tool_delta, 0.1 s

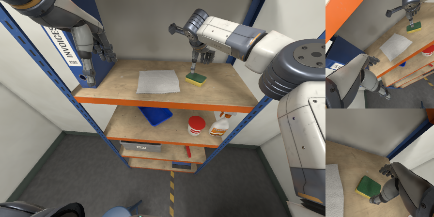R 172 251 508, 9 99 11, 63 -15 76, 84, tips 15 -2 124, 21 96 125, 4 96 125, -12 97 122, -27 95 107. L -152 134 262, 0 100 0, -8 0 -100, 96, tips 15 12 123, 21 -106 124, 4 -106 125, -13 -107 122, -28 -104 102. Camera 1639, 0 74 67, 100 0 0

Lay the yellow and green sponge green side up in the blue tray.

R500499501500500500501t500500500i500499500m500500500r500500500l500502498 L500500500500500500500
